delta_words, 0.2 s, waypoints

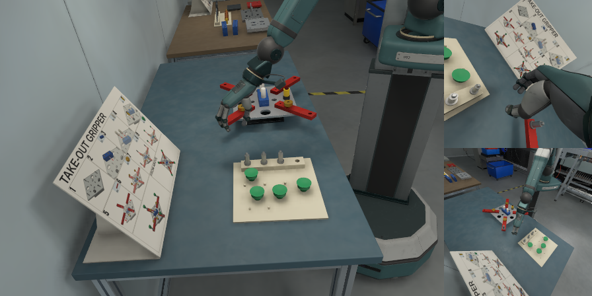R -14 520 816, -7 100 1, -94 -6 -33, 39, tips 15 20 124, 24 74 125, 7 75 125. Base. Camera 642, -7 59 80, 99 11 0

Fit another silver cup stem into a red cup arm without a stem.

R right 16 down 4 near 49 tipnear 1 ccw 3 open 1t500500500i500500500m500500500 B500500500
